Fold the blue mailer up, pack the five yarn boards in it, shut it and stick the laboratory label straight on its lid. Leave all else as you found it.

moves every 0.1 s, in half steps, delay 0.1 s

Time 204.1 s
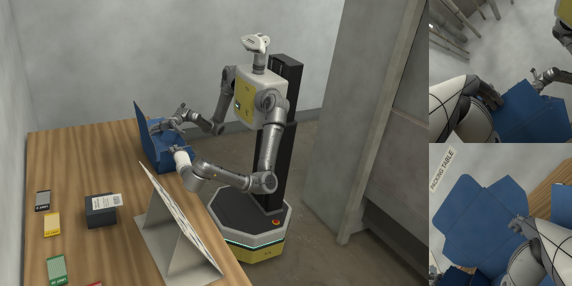C530 R448722658518511402402504482104t506461615i525643612m507643612r489643608e514765766 L470722594466560572526580446069t512492634i525407636m507406635r489406632e566733575

hold
Rr497500501
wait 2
R503500504497500501500
R505502504r498499500
R506506505496498503500
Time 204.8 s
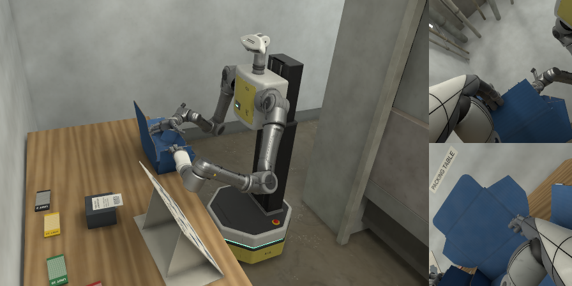C530 R449722658518511402402502482104t506461615i525643612m507643612r488643609e514765766 L470721594466560572526580446069t512492634i525407636m507406635r489406632e566733575

R508510506496498505500
R508510506496498505500
R508508506497498505500
R506508505497498505500r498500500
R506508505498498504500
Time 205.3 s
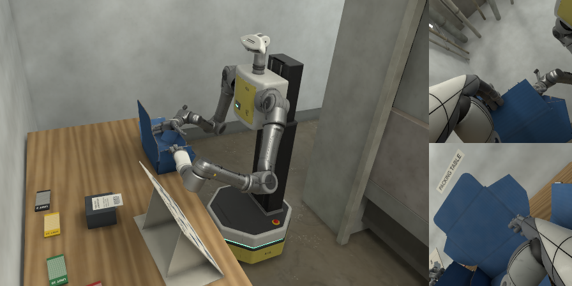C530 R451724659520510402402497480104t506461615i525643612m507643612r488643608e516765769 L470721594466560572526580446069t512492634i525407636m507406635r489406632e566733575

R506508505498498504500
R506508505497498505500r498500500
R505508504497498505500
R505508504497498505500
R502506505497498505500
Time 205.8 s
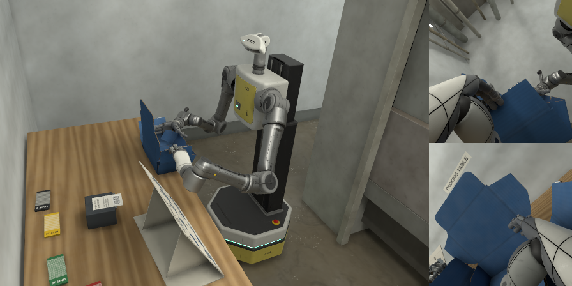C530 R452726659521510403403491478104t506461615i525643612m507643612r488643608e517765773 L470721594466560572526580446069t512492634i525407636m507406635r489406632e566733575

R502504505498498504500r498500501
R501504503499498502500
R501502503497498501500
hold
hold
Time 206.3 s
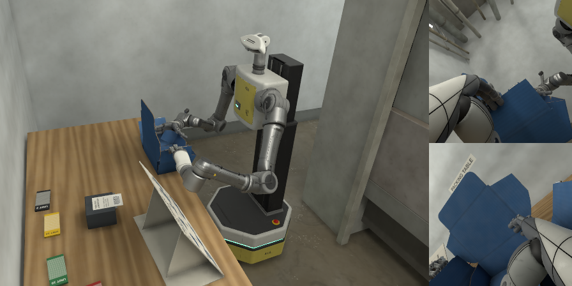C530 R452727660522510403404486477104t506461615i525643612m507643612r489644608e516764776 L470721594466560572526580446069t512492634i525407636m507406635r489406632e566733575

hold
R497500501500502500500t500502502i500496504m500497504r500496504
R492500503499504502500t501506504i500492507m500493507r500492507
R490500502498506504500t501508508i500490509m500490509r500490509
R488502503500506504500t501512510i500489510m500489509r499489509
R488502503500506504500t501512508i500489509m500489509r499489509 L501498503
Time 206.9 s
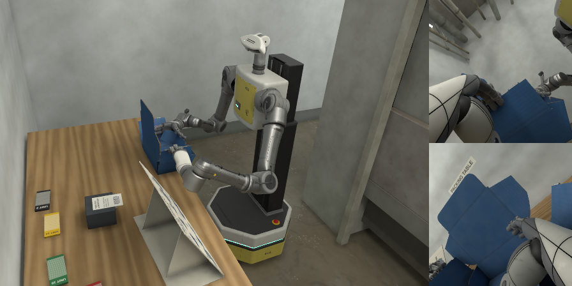C530 R451727660519510402403485480104t506465618i525635619m507636619r489636615e517765775 L470721594466560572526580446069t512492634i525407636m507406635r489406632e566733575

R489502504498504504500t501512505i500494504m500495504
R489500504498506504500t500502501i500494503m500495503r500496504
R491500505499506506500t499499500m500498500r500497502
R495500502t499499499i500497502r500495503
Rt499503501i500496502m500498501r500494503
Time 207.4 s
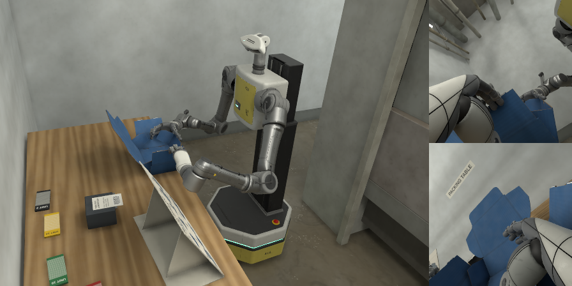C530 R448727660514511402403482484104t507476627i524623628m507625627r489625625e519765772 L470721594466560572526580446069t512492634i525407636m507406635r489406632e566733575

Rt499506503i500495503m500497502r500495503
R501498503t499506503m500497502r500496502
Rt499505502i500497501m500498501
Rt499504501r500499501
Rt499504502i500498501m500499501
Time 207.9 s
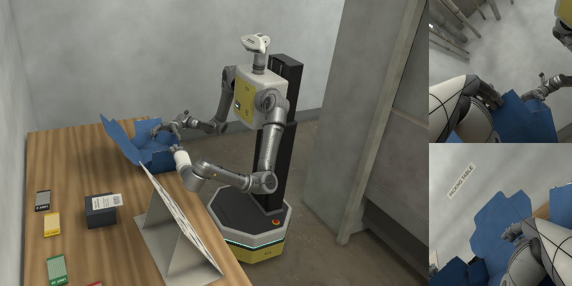C530 R448727660514511402403481484104t507480629i524617631m507621629r489618628e519765772 L470721594466560572526580446069t512492634i525407636m507406635r489406632e566733575

Rt499505502m500498501
Rt499504501r500498501
Rt500512502i500491505m500491505
Rt499510501m500492504
R501496503499500497500t499504501i500498501m500498501r500503498
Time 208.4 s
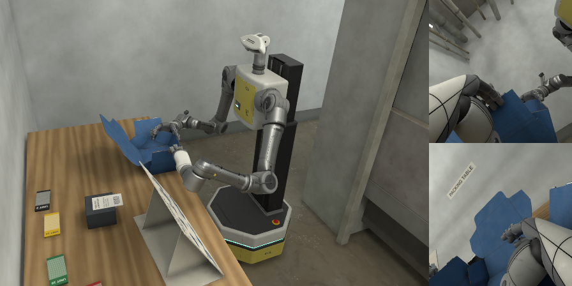C530 R448727660514511402403481484104t508486631i524614633m507618631r489617629e519765772 L470721594466560572526580446069t512492634i525407636m507406635r489406632e566733575

R503492504500502496500t497485495i500514493m500515491r500513492 L497498501
R503486504502502492500t497474488i500529481m500525483r500522484 L496498500
R503482504501502489500t497475484i501530479m500524481r500521483 L495500497500502500500
R501478503501502487500i500515485r500513488 L495500497
R497476501501502487500i500508490m500507494r500506493 L493500497
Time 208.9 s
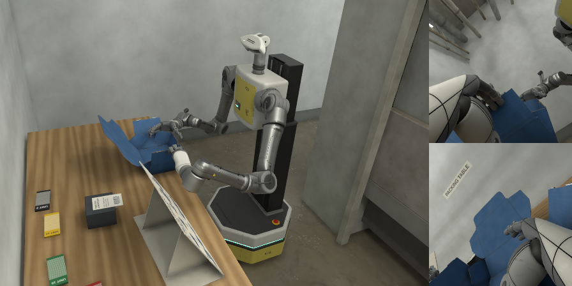C530 R448725661513510401402486485104t506468622i524634621m507636618r489637615e520766770 L469722594466560572526580446069t512492634i525407636m507406635r489406632e565733575

R495470497501502487500r500502497e474498485 L493500497
R493468497501500487500m500501500e455492497 L495500497500502500500
R486470496501500487500e449490496 L495500497
R482472496501500487500e453490487 L493500497
R478478494503500488500e459490483 L494500495499502502500
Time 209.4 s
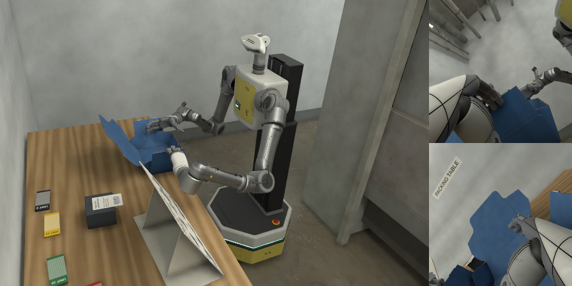C530 R446718660513510401401499486104t506461615i524642611m507643612r489643608e513765767 L467722592467560573525580446069t512492634i525407636m507406635r489406632e562732575

R479486492502500490500 L495500496
R476494491501500494500 L495500497498502499500
R473496492500500496500 L495502497
R468496492501500494500 L493500497
R468496489501502494500 L495500497500502500500
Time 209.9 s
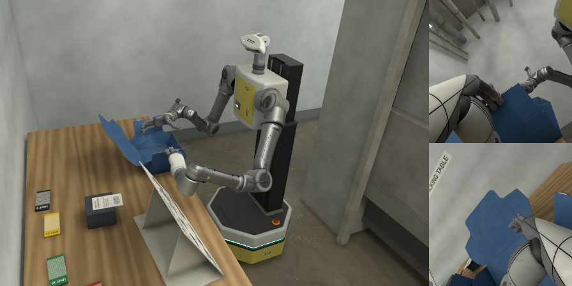C530 R439715657515510402401507486104t506461615i524642611m507643612r489643608e504763763 L465723590468560573524580445070t512492634i525406636m507406635r489406632e559730574

R468496487501502494500 L495500497
R469496490 L495500497
R473498492502500496500 L496498498
R478498494 L498498499
R486498498501502498500
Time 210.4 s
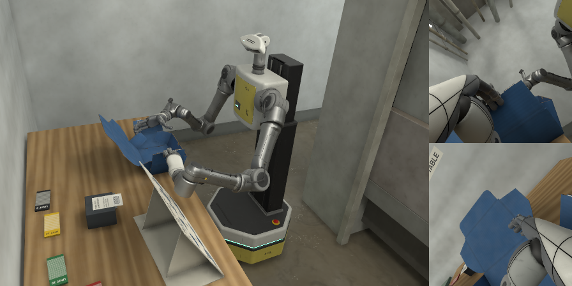C530 R431715654515510402402512486104t506461615i524642611m507643612r489643608e497760759 L464723589469560574524580445070t512492634i525406636m507406635r489406632e557729574

hold
L501498503
hold
hold
R499502502
R496506503
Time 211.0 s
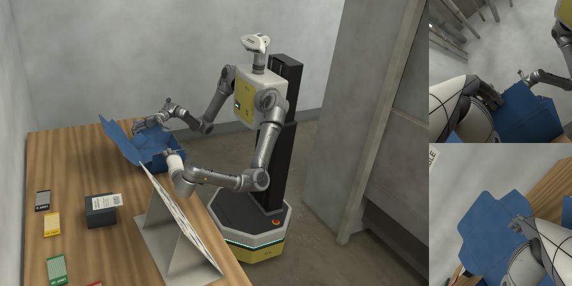C530 R429715653514511402402513487104t506461615i524642611m507643612r489643608e496760758 L463724589469560574524580445070t512492634i525406636m507406635r489406632e557729574

R495512502
R495516502500498500500
R497514501
R499508502
R505504503499500502500
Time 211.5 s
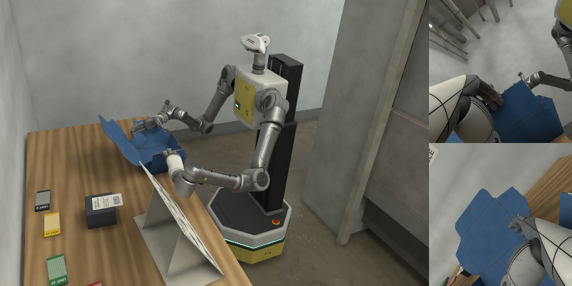C530 R428718653515511402402513486104t506461615i524642611m507643612r489643608e496760760 L463724589469560574524580445070t512492634i525406636m507406635r489406632e557729574

R511502505r498500501 L501498503500502500500
R517502506497500501500r497500501 L500496504
R520500505 L499494506
R520502505497498501500 L496494509
R520504505499498502500r496499501 L494494513
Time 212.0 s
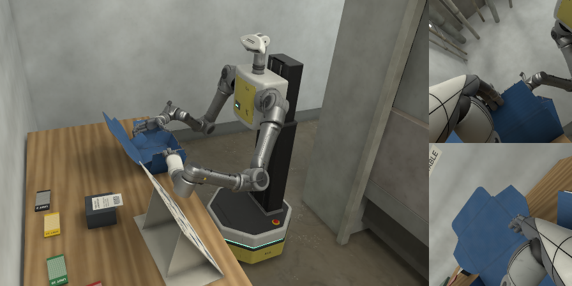C530 R430718654515511402401510486104t506461615i524642611m507643612r490644608e499761760 L463723589470560574524580445070t512492634i525406636m507406635r489406632e556729574

R517506506499500502500 L493494514
R517506506499500502500 L493492514
R517506506498498504500 L494492513
R517508506498498504500 L494494513
R516508508496498503500 L494496513
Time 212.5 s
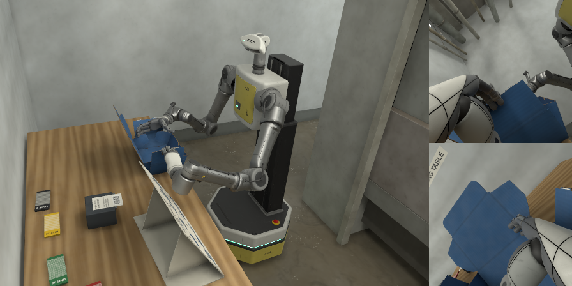C530 R435720654515511402401506486104t506461615i524642611m507643612r489643608e502762762 L462722592470560574524580445069t512492634i525406636m507406635r489406632e555729575

R514508507496498503500 L496496509
R513508506498496504500 L497496505
R514510504
R513510506498498504500
R511508505498498504500
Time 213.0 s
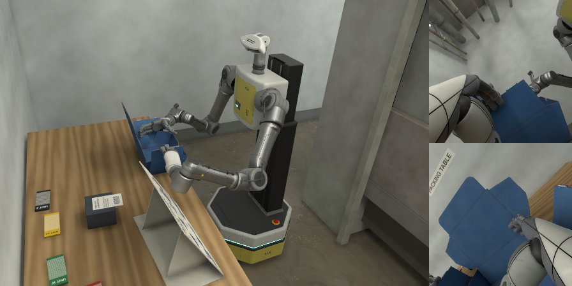C530 R438722656516511402401502484104t506461615i524642611m507643612r489643608e505763765 L460722593470560574524580445069t512492634i525407636m507406635r489406632e554729575

R509508504498496504500
R507506503496496503500
R506508505496498503500
R506508505499498502500r497500500
R507508503499498502500
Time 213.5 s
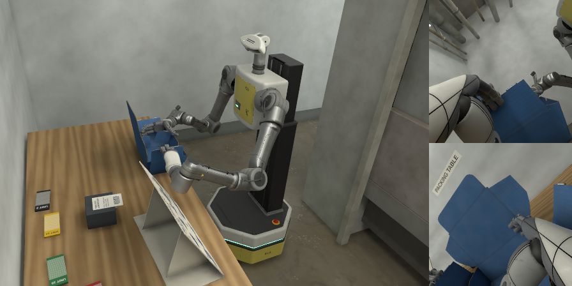C530 R440723656518511402402496482104t506461615i524642611m507643612r489643608e507763768 L460722593470560574524580445069t512492634i525407636m507406635r489406632e554729575

R505508503498498504500
R505510503498498504500
R505508503496498503500r496500501
R505508503496500503500
R505508503498500504500
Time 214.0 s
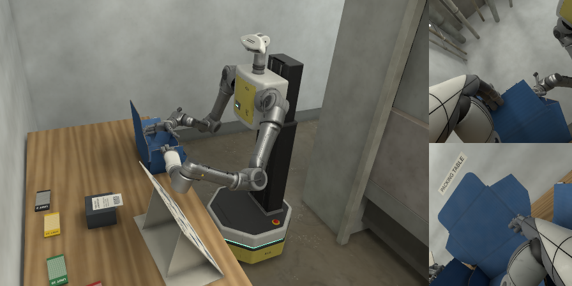C530 R442725657518511402402491481104t506461615i524642611m507643612r489644608e508763771 L460722593470560574524580445069t512492634i525407636m507406635r489406632e554729575

R505508503499498502500
R505508503499498502500
R504506502497498501500r497499500
R504506502
R501506503498500499500
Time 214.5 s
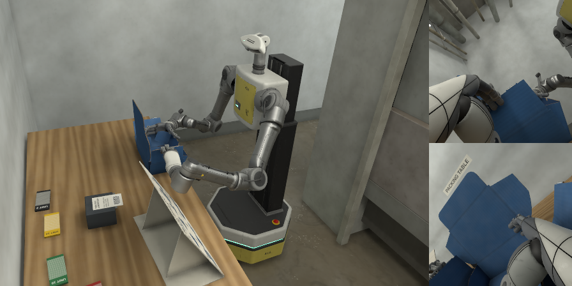C530 R443726657518511402403486480104t506461615i524642611m507643612r488644608e509763772 L461722593470560574524580445069t512492634i525407636m507406635r489406632e554729575

hold
Rr497499501
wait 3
R500506500
R499508502r497500500
hold
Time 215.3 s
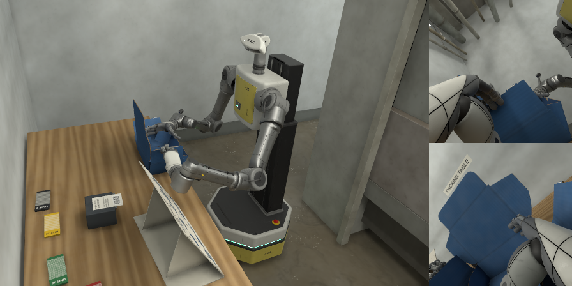C530 R443727657518511402403486480104t506461614i524642611m507643612r489643608e509763772 L461722593470560574523580445069t512492634i525407636m507406635r489406632e554729575

R499508502
hold
R499508502
hold
R499510502
Rr496500501
R499508502r495500501
